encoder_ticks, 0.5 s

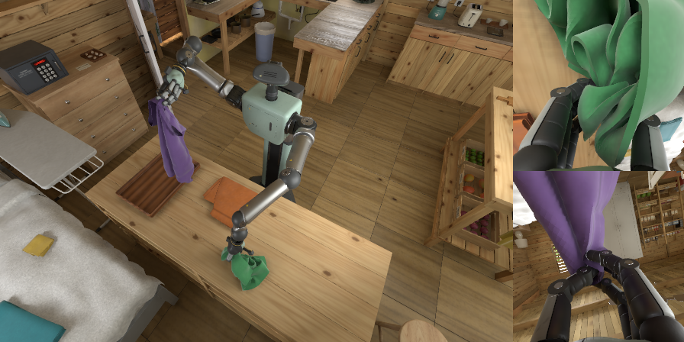R joints 155 57 -94 111 -72 3 58, 552 -233 682, 91 24 -34, -20 97 17, 1, tips 0 -7 144, 23 -7 142, 0 12 149, -23 -8 142. L joints 94 22 -119 50 -58 17 -50, 740 255 56, 20 -7 -98, 98 9 19, 10, tips 0 22 144, 23 -4 146, 0 -6 147, -23 5 144. Torso joints 732. Base. Camera 1009 566 1312, -50 -34 -80, -58 81 2
3812,2702,977,3310,1228,2086,2707,1,0,-7,144,23,-7,142,0,12,149,-23,-8,142,3117,2296,695,2618,1387,2242,1475,10,0,22,144,23,-4,146,0,-6,147,-23,5,144,732,0,0,2048

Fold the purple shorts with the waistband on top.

3813,2702,978,3310,1228,2085,2707,0,0,12,133,23,-8,141,0,-9,140,-23,-11,141,3108,2271,747,2688,1419,2148,1557,0,0,1,136,23,5,142,0,6,141,-23,11,140,732,0,0,2048
